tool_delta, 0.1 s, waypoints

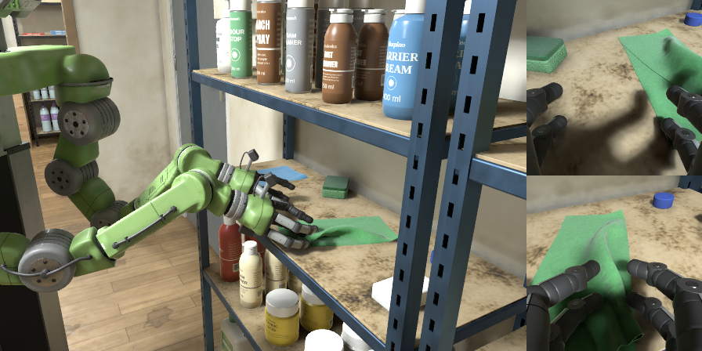R 90 422 817, 90 43 12, 13 1 -99, 25, tips 18 -21 147, 18 20 147, -18 20 146, -18 -20 146. L 56 423 975, 91 40 -7, -9 3 -100, 100, tips 18 58 147, 18 -58 147, -18 -58 147, -18 58 147. Camera 452, 0 34 94, 100 0 0

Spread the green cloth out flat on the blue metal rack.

R493496503500500499502t500499500i500501500m500501500r500499500 L498500501501500500501t500500500i500500500m500499500r500498501
